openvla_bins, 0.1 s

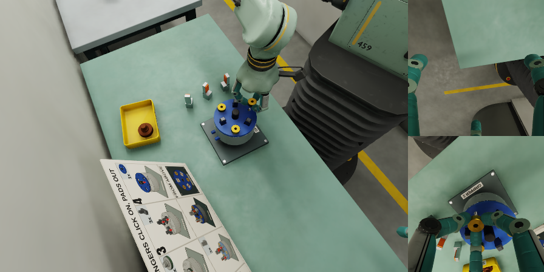R 129 -92 632, 6 43 90, -61 73 -31, 18, tips 0 -17 146, 14 8 146, -15 9 146. L 414 218 391, 6 43 90, -73 -60 34, 142, tips 0 82 147, 71 -41 147, -71 -41 147. Base. Camera 689, -6 -43 -90

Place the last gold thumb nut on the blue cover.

128 129 129 128 128 128 5 128 128 128 128 128 128 128 128 128 128 128 128 128 128 128 255 128 128 128 128 128 128 128 128 128 128 128 128
